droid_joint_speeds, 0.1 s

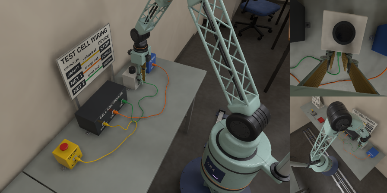R joints 79 34 112 0 34 -20, 162 -690 69, 0 0 -100, -86 -50 0, 27. Torso joints 5. Base. Camera 704 252 977, -37 -61 -70, -85 53 -2

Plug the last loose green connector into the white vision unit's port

[0.00, -0.03, -0.03, 0.00, 0.06, 0.01, 0.84, 0.000, 0.000, 0.000, 0.00]
